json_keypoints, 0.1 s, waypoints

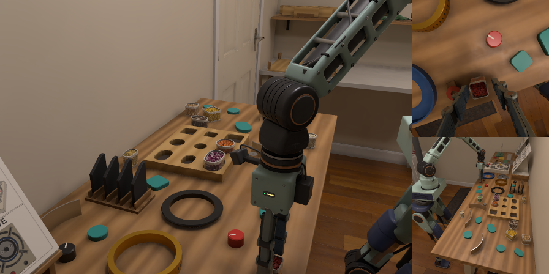R 398 420 52, 0 0 -100, -23 -97 0, 54. Base. Camera 386 924 496, 23 -88 -41, -97 -26 0
{"arm": {"points": [398.5, 420.3, 172.3, 407.1, 456.2, 52.3, 389.8, 384.5, 52.3]}, "base": [0.0, 0.0, 0.000]}

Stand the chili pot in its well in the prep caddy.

{"arm": {"points": [398.1, 421.5, 166.5, 406.9, 457.6, 46.6, 389.6, 386.0, 46.4]}}
